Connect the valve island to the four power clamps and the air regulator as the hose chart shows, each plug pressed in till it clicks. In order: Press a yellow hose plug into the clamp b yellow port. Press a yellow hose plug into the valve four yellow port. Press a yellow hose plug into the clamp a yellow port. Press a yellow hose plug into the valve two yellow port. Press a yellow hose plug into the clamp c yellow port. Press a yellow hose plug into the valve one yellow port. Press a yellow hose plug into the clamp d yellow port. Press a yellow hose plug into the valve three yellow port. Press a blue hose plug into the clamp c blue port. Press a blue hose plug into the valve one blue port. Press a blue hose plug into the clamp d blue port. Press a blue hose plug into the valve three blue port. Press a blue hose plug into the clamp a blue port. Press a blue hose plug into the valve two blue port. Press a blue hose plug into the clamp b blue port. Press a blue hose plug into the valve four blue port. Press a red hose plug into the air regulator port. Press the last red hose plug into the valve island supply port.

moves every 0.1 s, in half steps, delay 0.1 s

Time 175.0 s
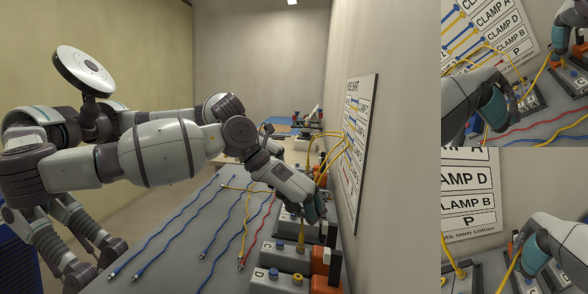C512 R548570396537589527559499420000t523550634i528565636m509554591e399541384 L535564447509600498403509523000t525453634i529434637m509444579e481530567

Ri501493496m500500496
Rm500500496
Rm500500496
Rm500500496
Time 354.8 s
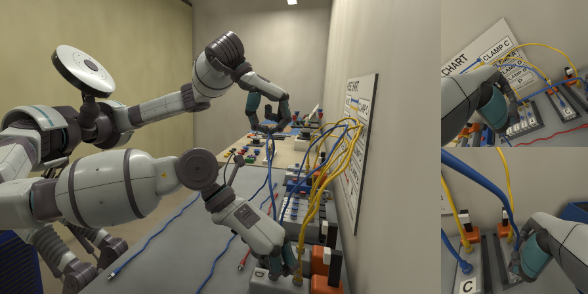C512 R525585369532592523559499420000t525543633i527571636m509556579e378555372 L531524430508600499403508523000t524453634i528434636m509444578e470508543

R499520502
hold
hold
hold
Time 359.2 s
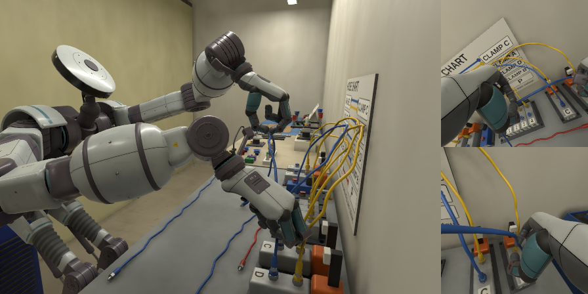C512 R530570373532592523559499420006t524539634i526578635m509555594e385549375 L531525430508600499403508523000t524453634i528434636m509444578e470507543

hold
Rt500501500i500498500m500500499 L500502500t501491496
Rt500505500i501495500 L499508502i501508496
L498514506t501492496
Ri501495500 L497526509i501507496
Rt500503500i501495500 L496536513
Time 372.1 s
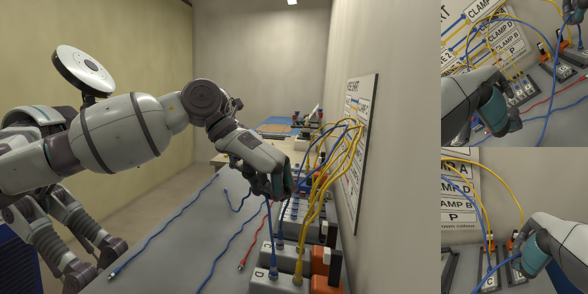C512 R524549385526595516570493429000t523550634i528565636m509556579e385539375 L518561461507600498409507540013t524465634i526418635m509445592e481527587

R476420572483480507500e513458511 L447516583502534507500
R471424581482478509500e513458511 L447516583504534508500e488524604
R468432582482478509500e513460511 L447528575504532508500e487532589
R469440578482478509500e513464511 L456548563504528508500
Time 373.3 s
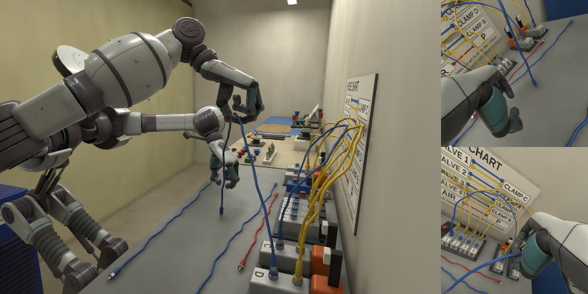C512 R511518420513599495591486460000t523550634i528565636m509556579e392521381 L502584482500600500427500568013t524466633i526418635m509446593e478543615

hold
hold
hold
hold
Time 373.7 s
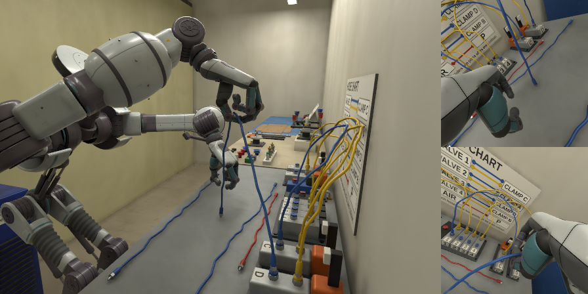C512 R511518420513599495591486460000t523550634i528565636m509556579e392521381 L502584482500600499427501568013t524466633i526418635m509446593e478543615

L499498502
hold
hold
hold
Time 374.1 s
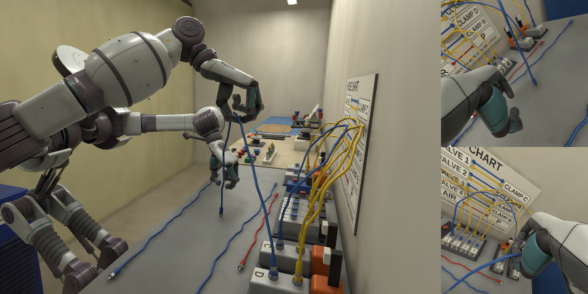C512 R511518420513599495591486460000t523550634i528565636m509556579e392521381 L501584482500600499427501568013t524466633i526418635m509446593e478543615

hold
hold
hold
hold
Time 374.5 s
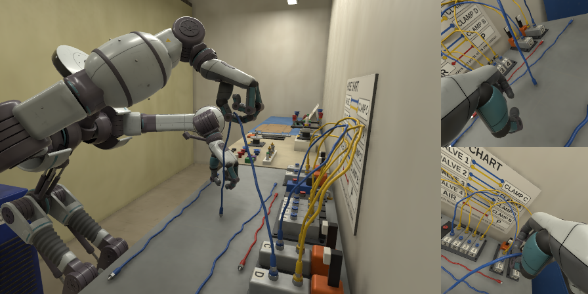C512 R511518420513599495591486460000t523550634i528565636m509556579e392521381 L501584482500600499427501568013t524466633i526418635m509446593e478543615

hold
hold
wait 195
L500504494497494503500
L501508485494488506500
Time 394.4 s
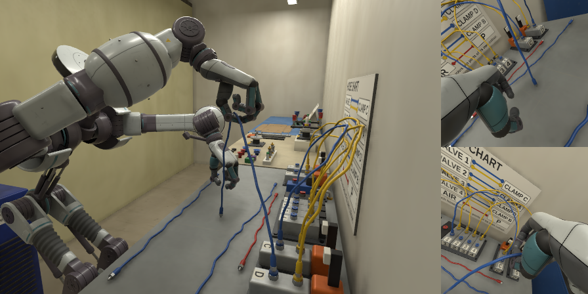C512 R511518420513599495591486460000t523550634i528565636m509556579e392521381 L501584481499600498425500566013t524466633i526418635m509446593e478544615

L501514477491482508500
L503516473489478509500e504512480
L501520471488474511500
L502520469486472510500
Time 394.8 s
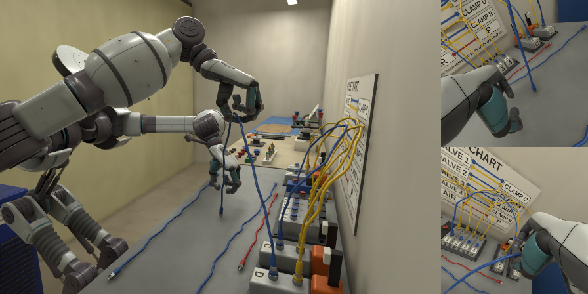C512 R511518420513599495591486460000t523550634i528565636m509556579e392521381 L502587475493599490416500554013t524466633i526418635m509446593e479547611

L501522466485472512500
L501520466485472512500
L500520468485474512500
L500522468486476510500
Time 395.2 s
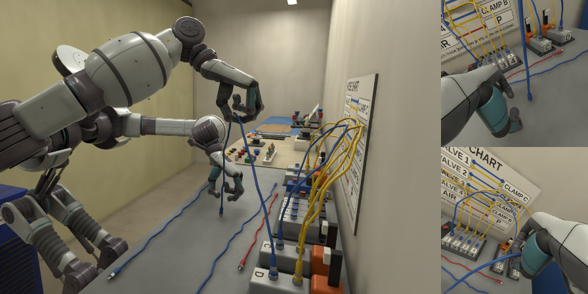C512 R511518420513599495591486460000t523550634i528565636m509556579e392521381 L502592467486596476406495534013t524466633i526418635m509446593e480553605

L496522463489480507500e505518468
L491522459494486504500
L491518465
R498498499 L491514476
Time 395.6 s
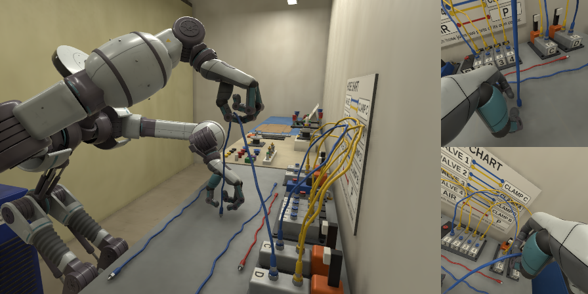C512 R511518420513599495591486460000t523550634i528565636m509556579e392521381 L500596459486595471404493526013t524466633i526418635m509446593e481557598

L496506488
hold
hold
hold
hold
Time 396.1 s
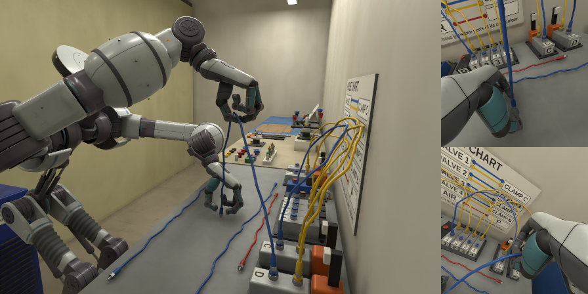C512 R511518420513599495591486460000t523550634i528565636m509556579e392521381 L500597458486595471404494526013t524466633i526418635m509446593e481558596

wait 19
Lt500497500i500503500
L500500500t500495500i501505500
hold
Li501505500
Li500505500
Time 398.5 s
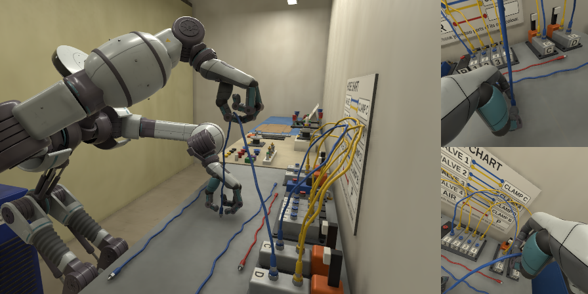C512 R511518420513599495591486460000t523550634i528565636m509556579e392521381 L500597458486595471404494526007t524461633i527423635m509446593e481558596

L500500500t500499500
Lt500498500i500505500
Lt500497500i501505500
Lt500496500
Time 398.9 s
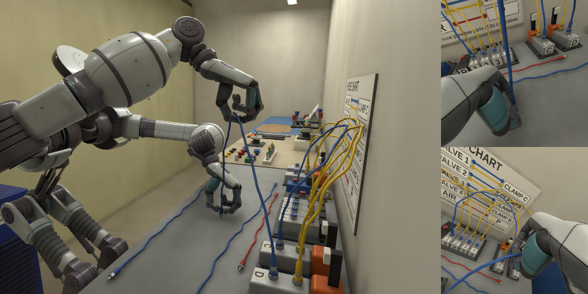C512 R511518420513599495591486460000t523550634i528565636m509556579e392521381 L500597458486595471404494526003t524460633i527428635m509446593e481558596

Lt500499499i500501499
Lt501495497i501504497m500500498
Lt501492496i501508495m500501496
Lt501490496i502509495
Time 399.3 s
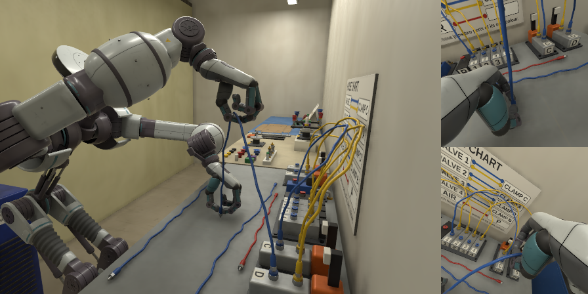C512 R511518420513599495591486460000t523550634i528565636m509556579e392521381 L500597458486595471404494526000t524458632i527430635m509446592e481558596

Lt501490496i502510495m500500496
Lm500500496
Lt501490496m500500496
Lm500500496
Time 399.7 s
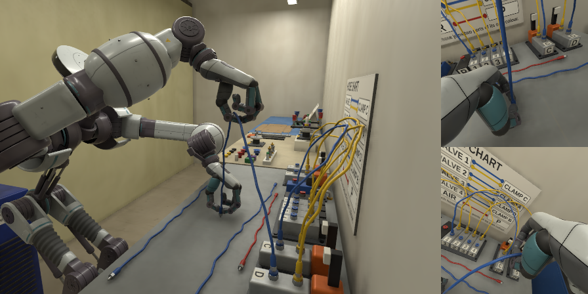C512 R511518420513599495591486460000t523550634i528565636m509556579e392521381 L500597458486595471404494526000t524457632i528430635m509446587e481558596

hold
Lm500500496
hold
Lm500500497
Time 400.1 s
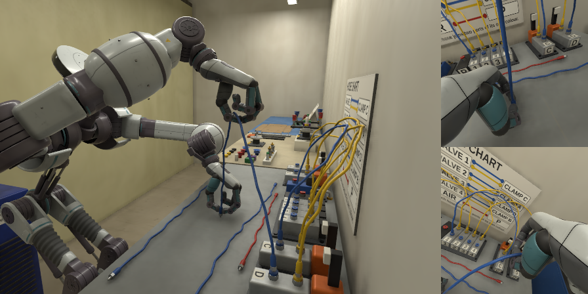C512 R511518420513599495591486460000t523550634i528565636m509556579e392521381 L500597458486595471404494526000t524457632i528430635m509446582e481558596

Lm500499498
hold
hold
Lm500499499
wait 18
R509496497 L504484499498496499500
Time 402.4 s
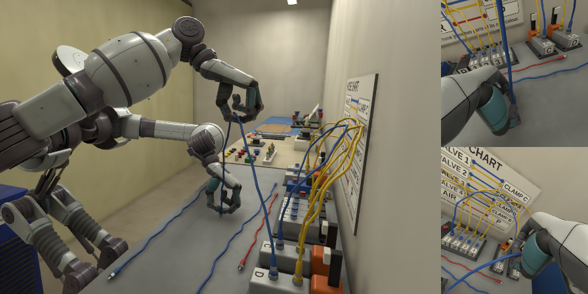C512 R511518420513599495591486460000t523550634i528565636m509556579e392521381 L500597458486595471404494526000t524457632i528430635m509444579e481558596

R519496494499498497500 L509464499498494499500
R527494490 L513444498498492499500e504466489
R532494486499498497500 L520432496498488499500e504458487
R540492482497496495500 L538426494497480497500e504460480
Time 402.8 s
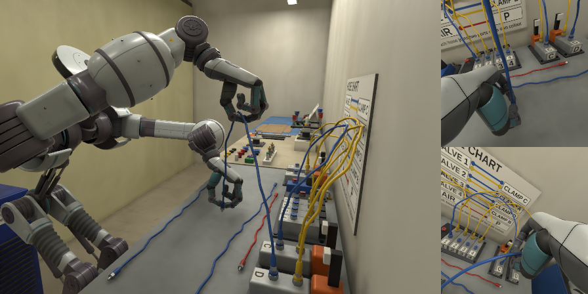C512 R515517418514599495591485461000t523550634i528565636m509556579e394520383 L502588457488594469402494521000t524457632i528430635m509444579e482552595

R547492480497496495500 L554432489497472497500e505464468
R556492477498496493500 L568454485495466496500e504474463
R561490474498496493500 L575478483495464496500e503486461
R562490472498496493500 L579492484496462494500e501494458
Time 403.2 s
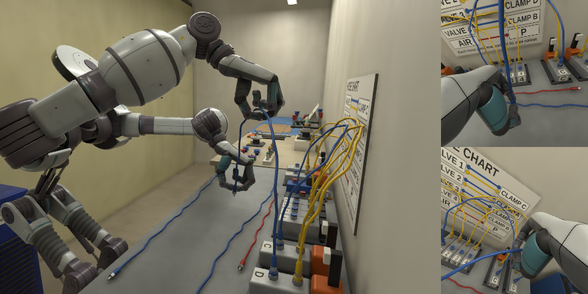C512 R528515412518598494592481465000t523550634i528565636m509556579e400520387 L517576454498593463400496496000t524457632i528430635m509444579e482546587

R561488476496496492500 L579492484494462494500t502490496e501494454
R552490477496498492500 L575494483494464494500e500496451
R544492481498498493500 L571494484494464494500e498496449
R537492483498498493500 L562496485496468494500e497496453
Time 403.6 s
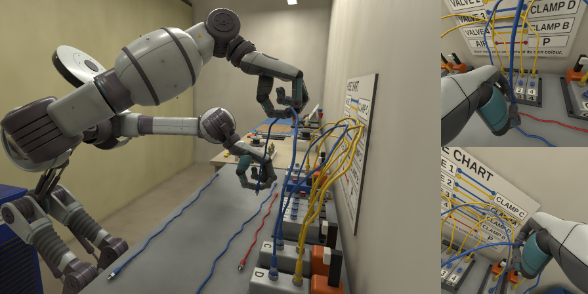C512 R539513408521597493592478467000t523550634i528565636m509556579e406519392 L532574451510591460404498473000t524457633i528430635m509444579e482545576

R532496486497498495500 L551498487497474495500e496496454
R524496491499498496500 L537498491497482495500e497500465
R516496495 L525498494497488495500e498498480
R508498496499500497500 L513500498499492497500
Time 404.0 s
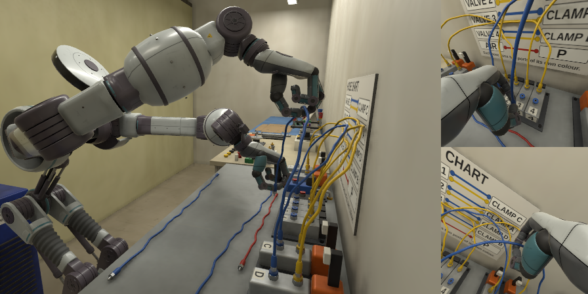C512 R546512405524597493592475469000t523550634i528565636m509556579e409518395 L543573449519590460410500456000t524457633i528430635m509444579e482544569

hold
hold
hold
hold
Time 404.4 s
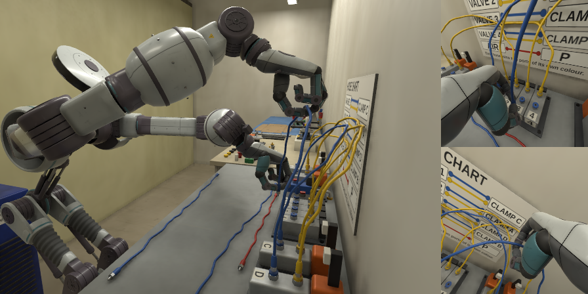C512 R546512405525597492592474469000t523550634i528565636m509556579e409518395 L544573449520590461411500455000t524457633i528430635m509444579e482544568

hold
hold
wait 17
Lt503490496
hold
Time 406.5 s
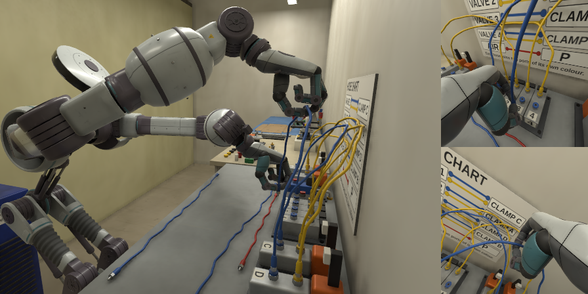C512 R546512405525597492592474469000t523550634i528565636m509556579e409519395 L544573449520590461411500455000t524457633i528430635m509444579e482544569

hold
hold
hold
hold
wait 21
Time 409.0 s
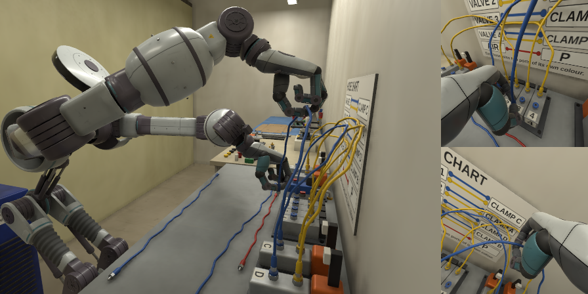C512 R546512405525597492592474469000t523550634i528565636m509556579e409519395 L544573449520590461411500455000t525457633i528430635m509444579e482544569

hold
R510504495 L516504497
R522510491 L532508492
R531516489 L544514489
R534516488e517496518 L546516488498502499500
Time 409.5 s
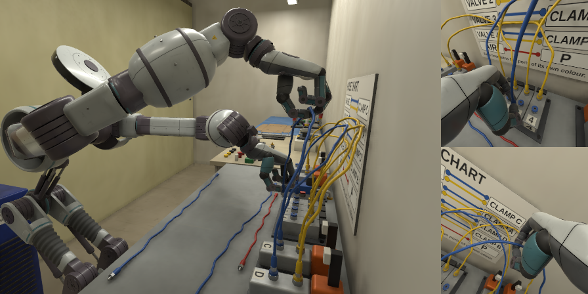C512 R550514404524597492592474469000t523550634i528565636m509556579e412519397 L550575448520590461411500455000t525457633i528430635m509444579e481545566

R529514489 L542516489e497504484
R524510491 L532516494499500497500
R516502495 L516512495
R513510494 L504524499
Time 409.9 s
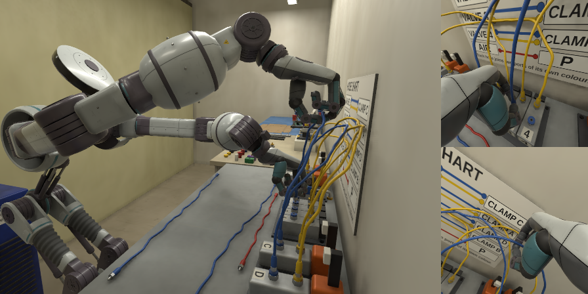C512 R555516402524597492592475469000t523550634i528565636m509556579e415518401 L557578446520589460411500455000t525457633i528430635m509444579e481546563

R512506496 L503516499
R509504497 L501510498
R504502499 L498508499
R503500499 L498508499
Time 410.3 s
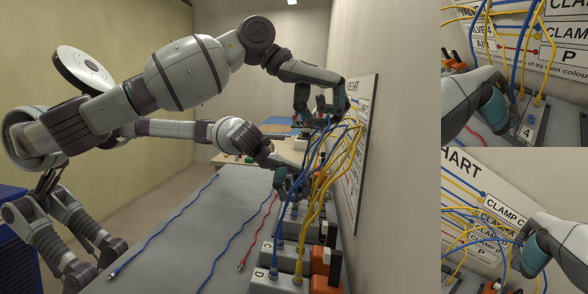C512 R557517401524597492592474469000t523550634i528565636m509556579e416518402 L557581446521589460411501455000t525457633i528430635m509444579e481548563

R503500497 L500508500
R505502497 L502508501
hold
hold
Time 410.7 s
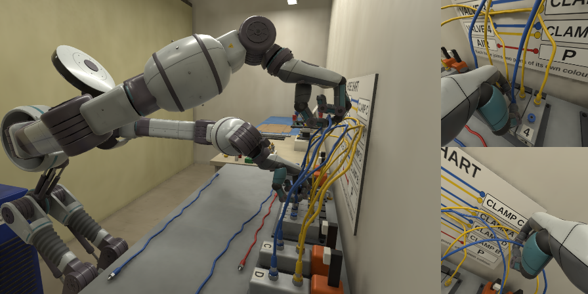C512 R558517400524597492592474469000t523550634i528565636m509556579e417518403 L557581446521589460411501455000t526457633i528430635m509444579e481549563

hold
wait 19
L500508500496500499500t502488495i502512494
L499512502494500498500t502487494i502513493
L499516502
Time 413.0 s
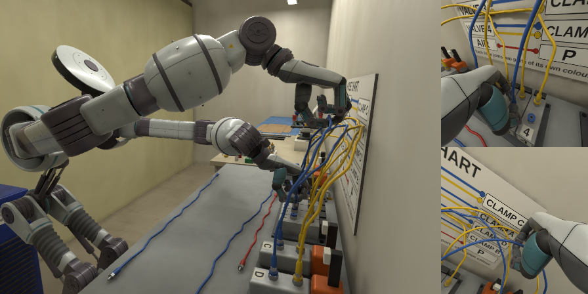C512 R558517400525597492592474469000t523550634i528565636m509556579e416518403 L557582446521588458411501455000t526457633i528430635m509444579e481550564

L502522501
L503526499t501487494
L503528499
L503528499e500504500
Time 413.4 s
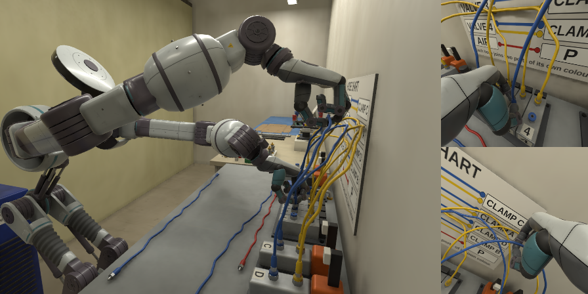C512 R557517401525597492592474469000t523550634i528565636m509556579e416518403 L557584446522588457410501455000t527457632i527430635m509444579e481551565

L503524499
L503526499
hold
hold
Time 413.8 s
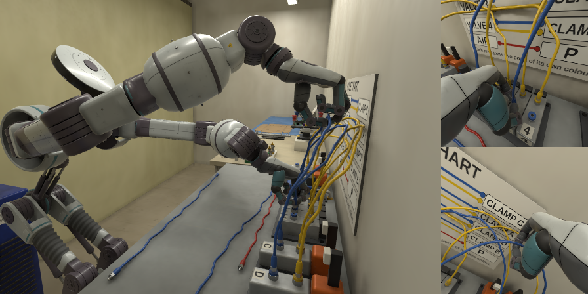C512 R557517401525597492592474469000t523550634i528565636m509556579e416518403 L557584446522588457410501455000t527457632i527430635m509444579e481550565

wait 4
L503524499
L503516499
L503508499
L503502499
L503496499
hold
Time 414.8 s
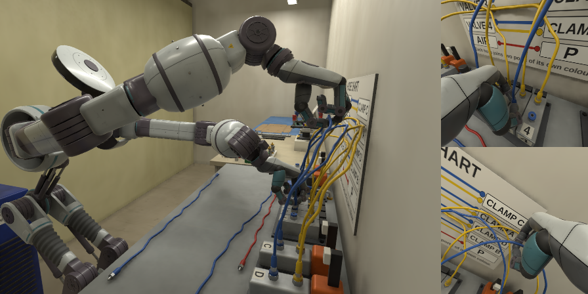C512 R558517400525597492592474469000t523550634i528565636m509556579e416518403 L557583446521588458411500455000t526457632i527430635m509444579e481550564

hold
hold
hold
hold
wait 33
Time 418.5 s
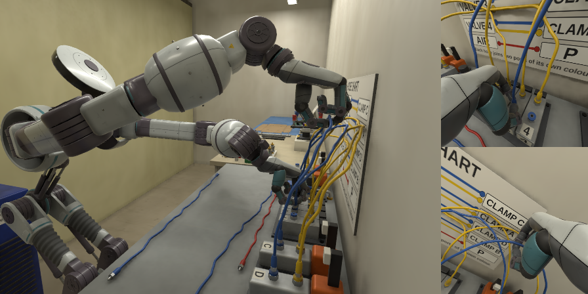C512 R558517400525597492592474469000t523550634i528565636m509556579e416518403 L557583446521588458411500455000t526457633i527430635m509444579e481550564

hold
hold
hold
hold
hold
hold
hold
hold
Lt502486493
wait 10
Rt501504498i500496498m500499500 L502496501t501492497i501507497
R499500502501500503500t500492506i498509506m500498505 L500494500t500499500i500501500
R497500501501500504500t498476511i495524511m500498509 L499492502t500501500i500499500
R496500501503500505500t498468512i495532511m500500508 L499492504
R495500503502500507500t498473507i496527506m500500508 L498492506t500501499i500499499
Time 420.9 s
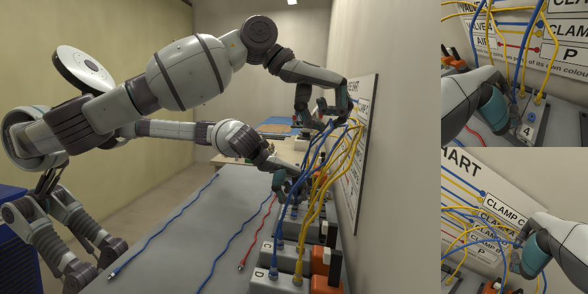C512 R557518401522597493592477469019t522531644i524586646m509554587e417517404 L557582446522588458411500455002t525459633i527429636m509444579e481550565

R495500503501498509500t499485503m500500506 L496492505t500501499
R494502504502498511500 L496492505t500505500i499495500
R493502502504500512500 L497492508i499493500m500501506
R493502502502500511500 L497492508t499503501m500500507
